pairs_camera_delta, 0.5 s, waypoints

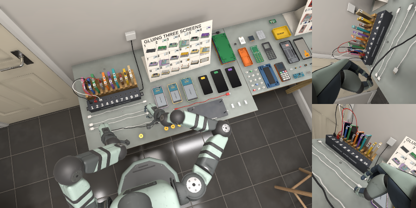R -54 54 1173, -35 36 86, -35 -91 24, 13, tips 12 22 104, 13 58 105, 6 37 63, -8 34 55. L -274 150 1090, -39 34 86, 28 93 -24, 4, tips 13 -27 105, 14 -51 106, 6 -38 52, -9 -37 46. Base. Camera 1253, 2 -26 -96

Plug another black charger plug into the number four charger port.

R: position x=-25 y=+31 z=+11 rotation rx=-1.1 ry=-1.8 rz=+3.0 grip=+1 thumb thumb_x=+0 thumb_y=+1 thumb_z=+0 index index_x=+0 index_y=-1 index_z=+0 middle middle_x=+0 middle_y=+0 middle_z=+0 ring ring_x=+0 ring_y=+0 ring_z=+0 | L: position x=+46 y=-39 z=-90 rotation rx=+2.9 ry=+9.2 rz=-2.6 grip=-4 thumb thumb_x=+1 thumb_y=-10 thumb_z=-3 index index_x=+1 index_y=+11 index_z=-3 middle middle_x=+0 middle_y=+0 middle_z=+0 ring ring_x=+0 ring_y=+0 ring_z=+0 | base forward=+0 left=+0 turn_left=+0.0
